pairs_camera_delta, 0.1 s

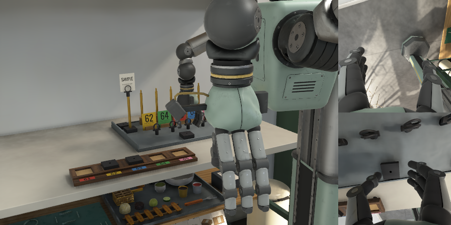R 83 48 1542, 4 96 27, 94 -13 31, 60, tips 0 -40 145, 23 38 147, 0 38 147, -23 38 146. L 94 99 540, 3 96 27, -14 -26 95, 126, tips 0 76 145, 23 -74 147, 0 -74 147, -23 -74 147. Base. Camera 527, -3 -96 -27

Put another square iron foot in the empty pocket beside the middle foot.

R: position x=-4 y=+14 z=-4 rotation rx=-0.1 ry=-0.5 rz=-0.2 grip=+1 thumb thumb_x=+0 thumb_y=+0 thumb_z=+0 index index_x=+0 index_y=+0 index_z=+0 middle middle_x=+0 middle_y=+0 middle_z=+0 ring ring_x=+0 ring_y=+0 ring_z=+0 | L: position x=+0 y=+0 z=+0 | base forward=+0 left=+0 turn_left=+0.0
